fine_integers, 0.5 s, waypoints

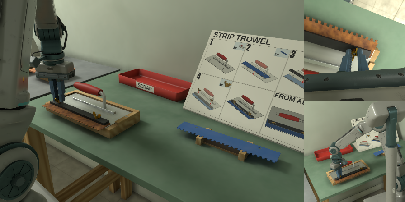R 359 311 61, 0 0 -100, -48 88 0, 12. Base. Camera -32 -436 396, 69 60 -40, 66 -75 1
35863,31090,6135,7838,-30409,29,1213,0,0,0

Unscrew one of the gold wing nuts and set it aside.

35882,31105,6131,23546,-20792,48,713,4,6,0
